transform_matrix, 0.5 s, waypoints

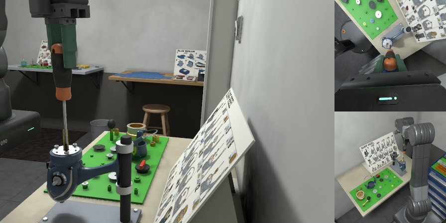R 486 -287 329, 2 3 -100, 86 -51 1, 31. Base. Camera 747 -768 373, -13 96 -25, 99 15 5
matrix: 0.505 0.863 0.024 0.486 0.862 -0.506 0.030 -0.287 0.038 0.005 -0.999 0.329; gripper: 0.031
base: 0.000 0.000 0.000

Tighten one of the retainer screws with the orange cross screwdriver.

matrix: 0.989 -0.140 0.040 0.487 -0.140 -0.990 -0.005 -0.289 0.040 -0.001 -0.999 0.323; gripper: 0.001
